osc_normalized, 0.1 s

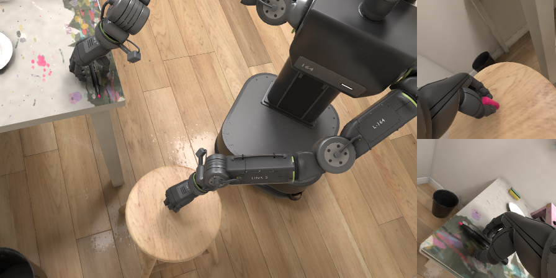R 441 -525 762, 0 1 -100, 70 -72 0, 34, tips 13 16 104, 18 62 105, 3 63 105, -10 63 102, -23 65 91. L 537 -226 479, 0 0 -100, -76 65 0, 11, tips 12 -27 105, 18 -51 106, 3 -51 106, -10 -49 102, -23 -48 92. Camera 818 -153 1537, -43 -6 -90, -44 89 15

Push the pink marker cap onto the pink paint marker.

[0.000, 0.000, 0.000, 0.000, 0.000, 0.000, 0.15, 0.000, 0.000, 0.000, 0.000, 0.000, 0.000, 0.000, 0.000, 0.000, 0.000, 0.000, 0.000, 0.000, 0.000, 0.000, 0.000, 0.000, 0.000, 0.000, 0.000, 0.000, 0.76, 0.000, 0.000, 0.000, 0.000, 0.000, 0.000, 0.000, 0.011, 0.002, 0.000, 0.013, 0.000, 0.000, 0.000, 0.000]
